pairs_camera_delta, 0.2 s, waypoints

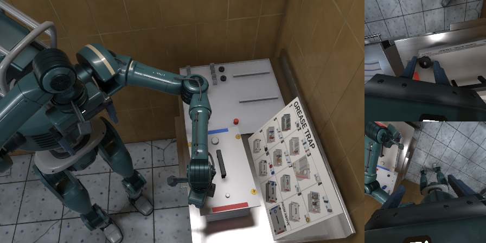R -208 28 704, 7 56 83, -72 60 -34, 110. L 62 255 1008, 7 56 82, 30 -80 52, 42. Base. Camera 1144, -7 -56 -83

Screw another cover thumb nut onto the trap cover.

R: position x=+0 y=+0 z=+0 | L: position x=-4 y=-20 z=-13 rotation rx=-0.1 ry=-0.8 rz=-1.2 | base forward=+0 left=+0 turn_left=+0.0
